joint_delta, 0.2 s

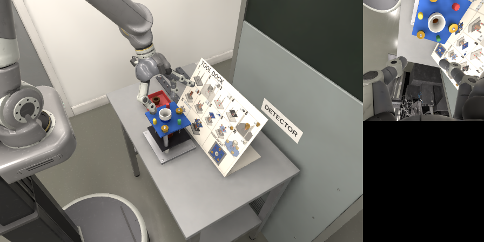R joints -32 11 -25 131 -33 42 -2, 473 -24 1129, 12 -29 -95, 96 29 3, 69, tips 0 -47 176, 30 124 157, 0 45 178, -30 119 162. Torso joints 915. Base. Camera 211 -651 1792, 31 58 -75, 88 -48 -1

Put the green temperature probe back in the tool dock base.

done
